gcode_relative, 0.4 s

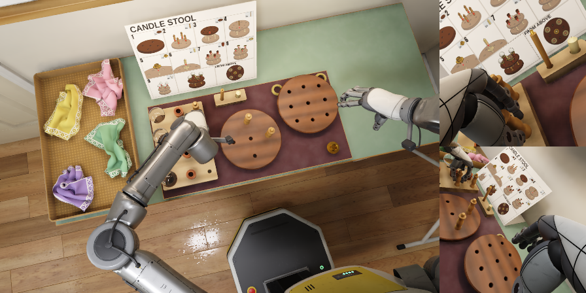R 530 -249 262, 0 0 -100, 87 50 0, 104, tips 9 -10 133, 25 112 135, 6 113 135, -11 113 131. L 683 203 73, 0 0 -100, -100 0 0, 15, tips 15 -32 134, 26 -62 136, 7 -65 135, -11 -47 60. Base. Camera 423 217 1087, 17 -6 -98, -30 -95 0

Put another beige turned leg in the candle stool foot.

T2 G91 G1 X-0.6 Y0.0 Z3.7 A0.0 B0.0 C0.0 S0.4
